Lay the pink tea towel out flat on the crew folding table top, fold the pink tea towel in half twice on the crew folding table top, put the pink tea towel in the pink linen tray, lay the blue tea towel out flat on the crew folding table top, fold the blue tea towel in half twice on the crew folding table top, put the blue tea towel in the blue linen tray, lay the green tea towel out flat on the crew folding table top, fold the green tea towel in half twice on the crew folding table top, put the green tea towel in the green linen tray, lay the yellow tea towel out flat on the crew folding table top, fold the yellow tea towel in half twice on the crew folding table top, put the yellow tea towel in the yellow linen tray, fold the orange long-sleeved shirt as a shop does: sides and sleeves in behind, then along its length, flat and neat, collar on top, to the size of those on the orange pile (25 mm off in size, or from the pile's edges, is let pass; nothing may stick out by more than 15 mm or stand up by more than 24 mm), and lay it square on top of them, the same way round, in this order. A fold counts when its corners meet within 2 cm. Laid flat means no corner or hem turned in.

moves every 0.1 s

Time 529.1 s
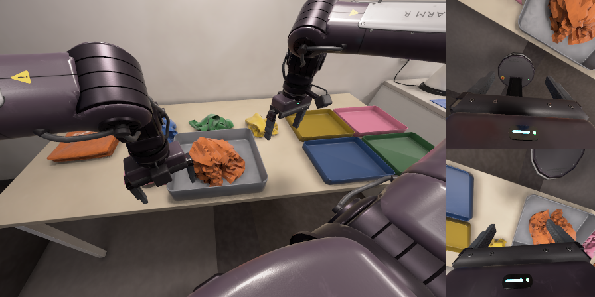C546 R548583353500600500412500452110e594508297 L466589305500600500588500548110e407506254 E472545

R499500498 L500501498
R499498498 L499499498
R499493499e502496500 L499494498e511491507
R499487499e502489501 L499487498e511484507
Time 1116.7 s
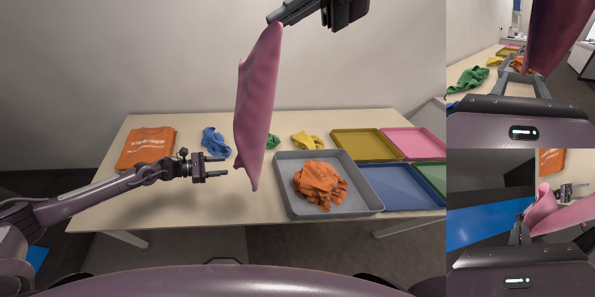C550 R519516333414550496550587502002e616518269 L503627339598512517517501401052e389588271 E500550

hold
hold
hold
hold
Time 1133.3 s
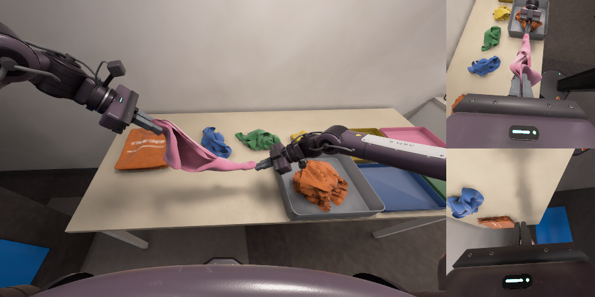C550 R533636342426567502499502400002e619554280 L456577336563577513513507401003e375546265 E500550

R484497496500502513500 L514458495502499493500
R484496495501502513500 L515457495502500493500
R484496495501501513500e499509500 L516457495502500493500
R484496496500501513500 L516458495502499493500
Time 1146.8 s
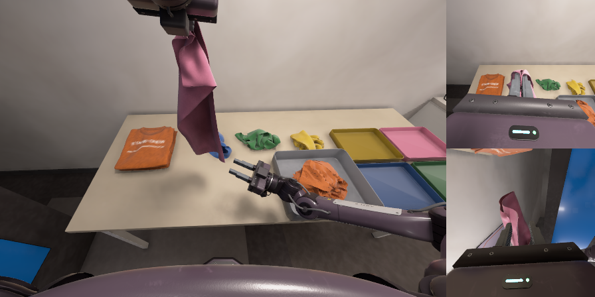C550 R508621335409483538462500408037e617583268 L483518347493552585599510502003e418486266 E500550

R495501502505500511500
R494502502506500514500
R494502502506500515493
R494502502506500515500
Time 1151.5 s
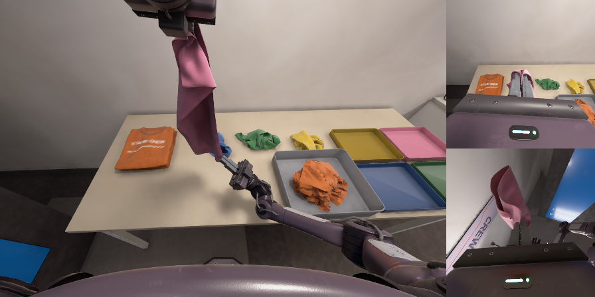C550 R498617341427439530462500408002e587611269 L483519347495552585600509501003e417486266 E500550

R510498500499501493500 L490511496500510499500e470513496
R513498501498500491500 L486515495500514499500e457524497
R515497502498500489500e532472508 L483519495501517499500e450532496
R516497502499501489500e531469507 L483521495501518498500e449538493
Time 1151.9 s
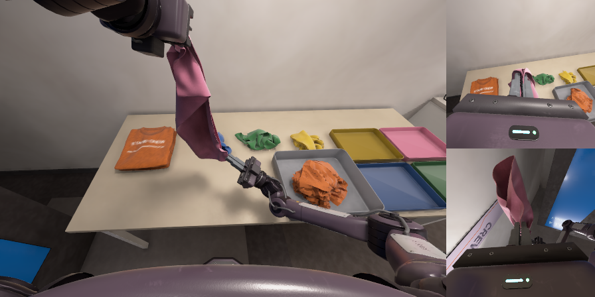C550 R505615342419451533461503408002e599602271 L477526346515551585597508478003e400495263 E500550

R518497502499501489500 L484521494501518498500e451546493
R518498501498501489500 L484521493501518498500e456551491
R518497500498501488500 L484520494501518498500
R518497500498500488500 L484519494500518499500
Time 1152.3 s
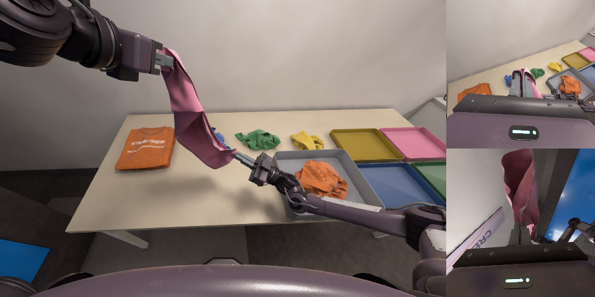C550 R513614343412467535460507409002e612589271 L470535343539549578588506453003e380517258 E500550

R518497500498500489500 L483520493500518499500
R518497501499501489500 L483521493501518498500
R518497501499501488500 L483521492501518498500
R518497502498501488500 L484520492501518499500
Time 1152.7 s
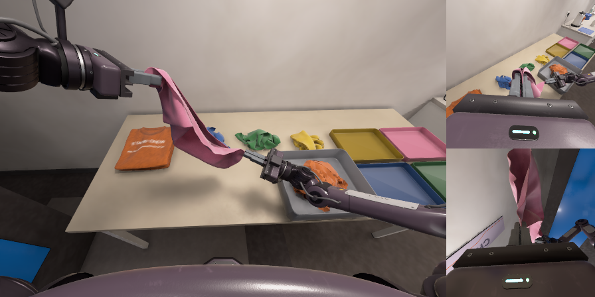C550 R521612344409484537461512409002e620577267 L463543341559548565572504431003e371538249 E500550

R519497501498501488500 L484521493501518499500
R519494501498500488500 L484522493501518498500
R518486502498500488500 L485523493500516498500
R516477502498501487500 L487524494501514498500
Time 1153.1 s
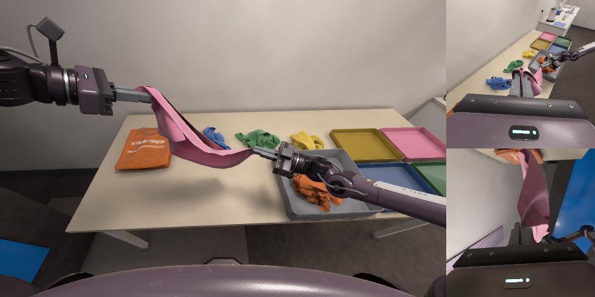C550 R528607345408502539462516409002e626566261 L456553338575545548552504415003e369548241 E500550

R513469500498501485500 L488526496501512498500
R512464499498501484500 L488527496501511497500
R511461499497501484500 L489528496501511497500
R511460500497501484500 L490528497501511497500
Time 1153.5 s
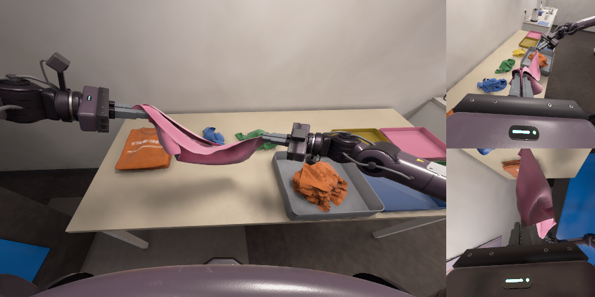C550 R533593345411522540464521409002e630555251 L451563337583541537539503408003e369552239 E500550

R512461501497501484500 L491527497501510497500
R512462501497501484500 L490527497500510498500
R513462499497501484500 L490527497501510498500
R513463499498501484500 L491527497501510497500
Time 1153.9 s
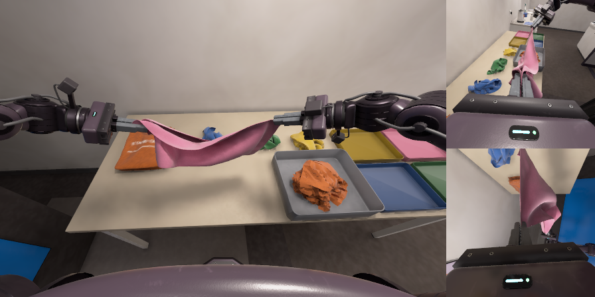C550 R539574346421547541468526409002e631550249 L446577336590537522522503403003e369551241 E500550

R510463498499501484500 L494527496501509497500
R505465497501502485500e495485522 L499526496501507497500
R498468498504503485500e493483524 L507525498501504496500e501497511
R492471498508504485500 L514523499500501495500
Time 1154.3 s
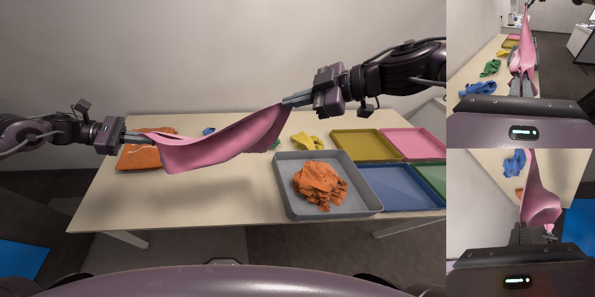C550 R540559345436562546472536411002e629545256 L447588336594531514513503401003e370549245 E500550

R489473497510505485500 L517522499500500495500
R488473496510505486500 L519521500501499496500
R488474496510504486500 L520523500501499496500
R488475497510504486500 L521524500500499495500
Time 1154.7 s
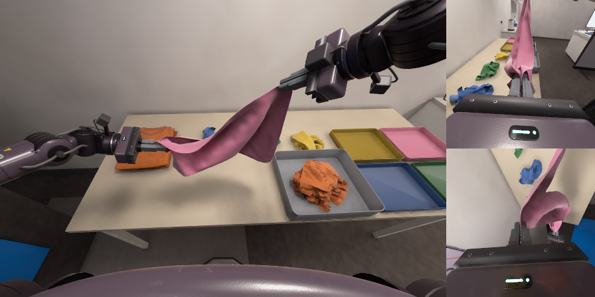C550 R536548344451565558475553419002e625537267 L455596336596526514514503401003e370549251 E500550

R488474498511504486500e480465521 L520524500500499495500e504507518
R489472499511505486500e479457513 L519524500501499495500
R489471498511505486500e476454508 L519523500501499495500
R488472496511505486500e473454503 L519522499501499495500
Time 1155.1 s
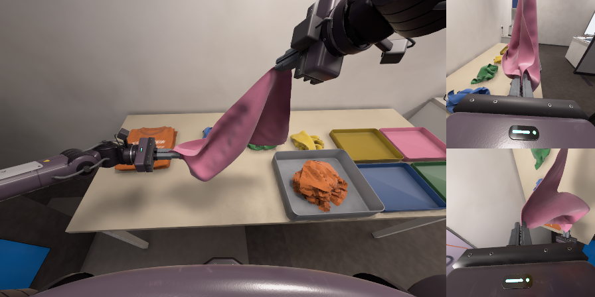C550 R530534344472563572484571432002e616520273 L465607337597517515515503401003e373553259 E500550

R488472496510504486500e471453497 L519523499500498495500
R489471497510504486500e469453491 L519523499500498496500
R491471497510505486500e469456486 L519522499501499496500
R492474496510505487500e469461483 L517521499501499495507
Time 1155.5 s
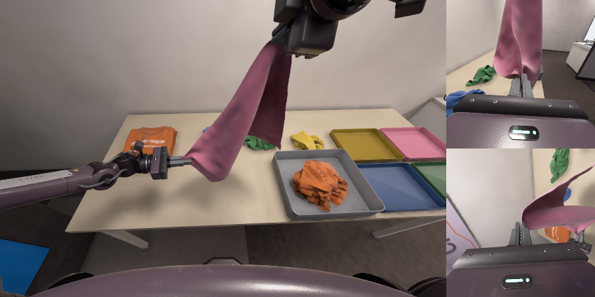C550 R525521343490555583496583444002e603500269 L473617337598510517517502401003e376558267 E500550

R494480496508503490500e475471485 L514516500500499495500
R496486497506502494500e483481490 L509511500500499496521
R499493498503501497500e490489493 L504507499500499496500
R501499499e495495494 L502503499501499496517
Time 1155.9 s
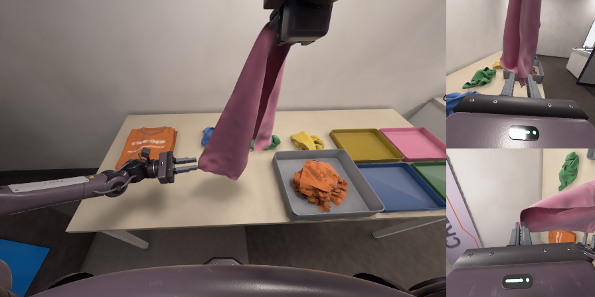C550 R523516343497550586502587450002e596491263 L476621337598503518518501402031e380564272 E500550

L500502498501499496500
R501500498501500500500 L499501498500499496512
L496502498500500496500
L491503497501500496500
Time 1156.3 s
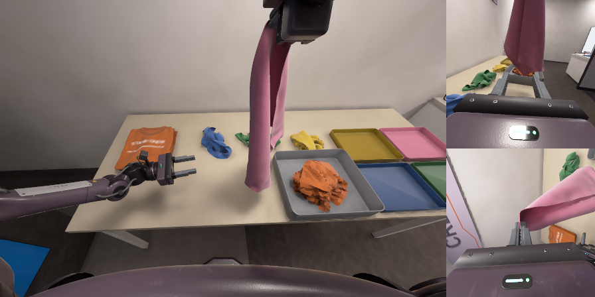C550 R523516343497550587502587450002e595491262 L474622337598497519519500402050e380568272 E500550

R501501499 L483505496
L475507495
L471507493
L469507491
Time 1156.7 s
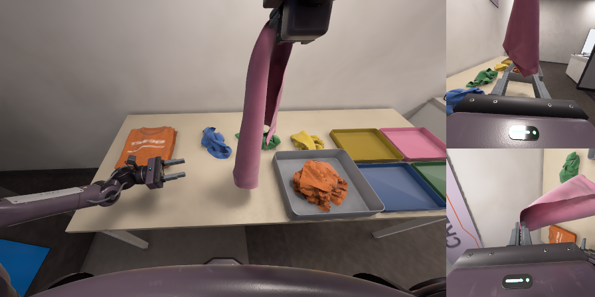C550 R523516343497550587502587450002e595491262 L464624335598496519519501402050e378569267 E500550

L470507492
L473507493
L481505495
L489504497
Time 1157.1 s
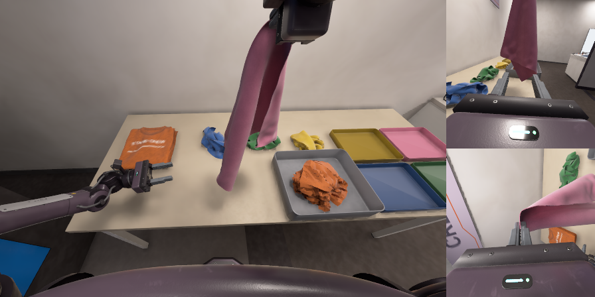C550 R523516343497550587502587450002e596491263 L452627332598496519519501402050e377569263 E500550

hold
L500501499
L501500499
hold
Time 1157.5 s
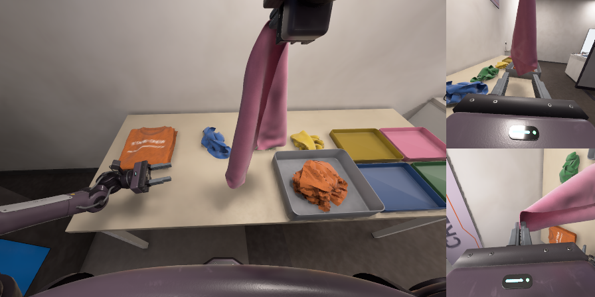C550 R523516343497550587502587450002e596491263 L451627332598496519519501402050e377570263 E500550

hold
hold
R502500498 L502501500
L503501500
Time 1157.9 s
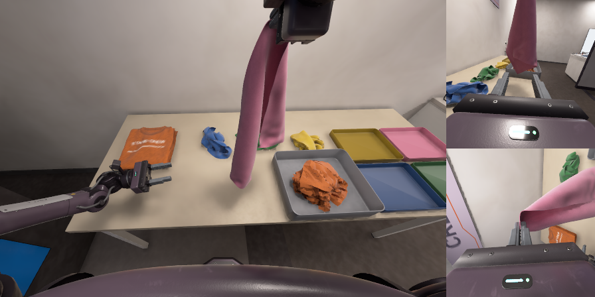C550 R524516343497550587502587450002e596491263 L452627332598495519519501402050e377570263 E500550

hold
R502501498
hold
hold
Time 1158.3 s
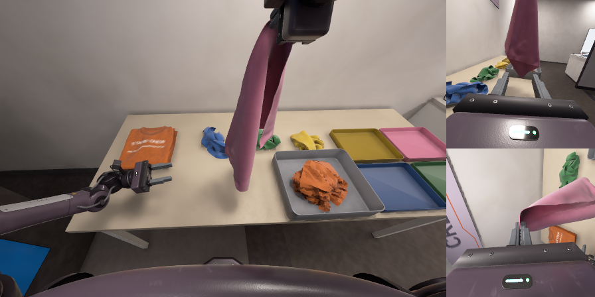C550 R524516343497550587502587450002e596491262 L452627332598495519519501402050e377570263 E500550

hold
hold
hold
L501500499
